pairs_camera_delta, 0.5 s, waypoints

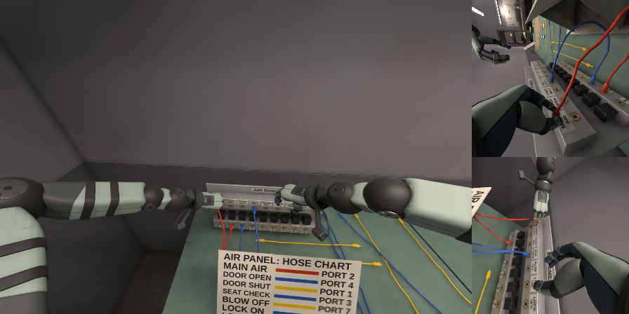R 162 160 511, 3 65 76, -74 -49 45, 36, tips 12 15 104, 20 63 105, 6 64 105, -8 34 55. L -73 186 634, 8 26 96, -100 0 8, 3, tips 12 -28 104, 14 -49 106, 6 -38 53, -8 -36 47. Base. Camera 1598, 0 -82 -58

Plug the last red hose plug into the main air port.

R: position x=+0 y=+0 z=+0 grip=-1 thumb thumb_x=+0 thumb_y=+0 thumb_z=+0 index index_x=+0 index_y=+0 index_z=+0 middle middle_x=+0 middle_y=+0 middle_z=+0 ring ring_x=+0 ring_y=+0 ring_z=-1 | L: position x=-1 y=+5 z=-9 rotation rx=-0.6 ry=+0.0 rz=+0.0 grip=-3 thumb thumb_x=+4 thumb_y=-11 thumb_z=-3 index index_x=+1 index_y=+11 index_z=-4 middle middle_x=+0 middle_y=+1 middle_z=+1 ring ring_x=+0 ring_y=-1 ring_z=+0 | base forward=+0 left=-1 turn_left=+0.0
